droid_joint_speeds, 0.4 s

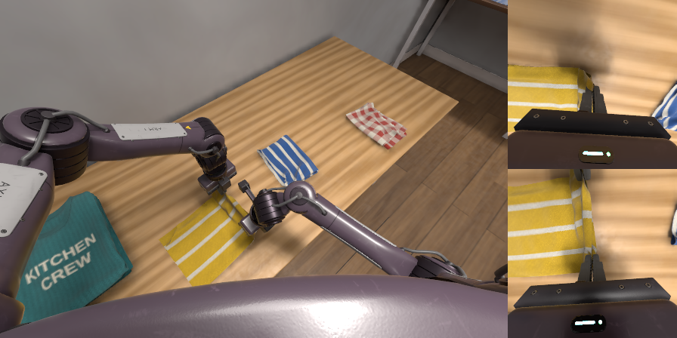R joints 11 24 -45 101 -54 -64 66, 384 -29 884, 22 17 -96, 60 -80 0, 3. L joints 78 11 -120 69 -54 -1 7, 504 64 881, 2 -3 -100, 59 -80 3, 2. Torso joints 895. Base. Head -6 57. Camera 125 -7 1593, 54 -5 -84, -10 -100 0

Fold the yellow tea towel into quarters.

[-0.15, -0.28, 0.15, 0.18, -0.39, -0.37, 0.24, 0.96, 0.17, 0.46, 0.05, 0.65, 0.01, -0.19, 0.08, 1.00, 0.000, 0.000, 0.000, 0.000, 0.00, 0.00]
